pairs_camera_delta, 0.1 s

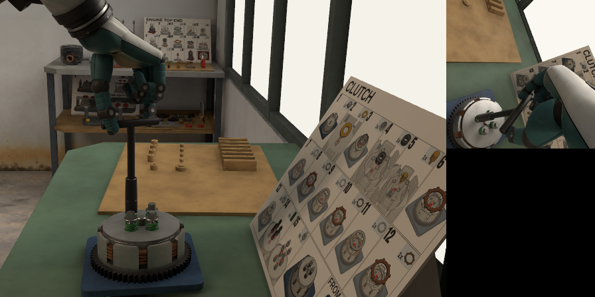R -125 -38 703, 7 98 19, 66 -18 73, 29, tips 13 16 124, 15 77 125, 7 44 74, -10 41 66, -21 40 59. Base. Camera 1175, 4 -96 -28

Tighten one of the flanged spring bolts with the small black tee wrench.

position x=+0 y=+0 z=+0 rotation rx=-0.1 ry=+5.8 rz=+2.5 grip=-1 thumb thumb_x=+3 thumb_y=+1 thumb_z=+0 index index_x=+0 index_y=+0 index_z=+1 middle middle_x=+0 middle_y=+0 middle_z=+0 ring ring_x=+0 ring_y=+0 ring_z=+0 little little_x=+0 little_y=+0 little_z=-1 | base forward=+0 left=+0 turn_left=+0.0
